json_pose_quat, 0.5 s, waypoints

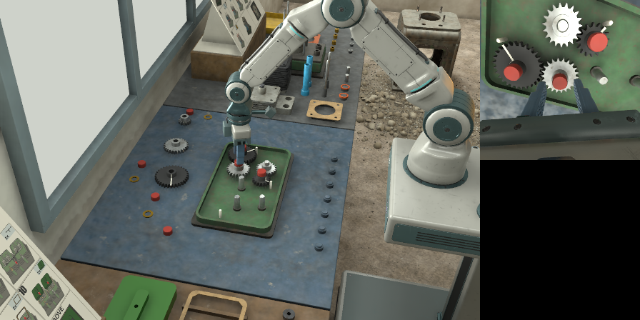R 594 -17 72, 0 0 -100, -40 92 0, 41. Base. Camera 282 1265 1039, 19 -78 -60, -97 -24 1
{"arm": {"position": [0.594, -0.017, 0.072], "rotation": [0.003, -0.202, 0.979, 0.000], "gripper": 0.041}, "base": [0.000, 0.000, 0.000]}

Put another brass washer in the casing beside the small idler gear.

{"arm": {"position": [0.594, -0.017, 0.077]}, "base": [0.003, 0.000, -0.002]}
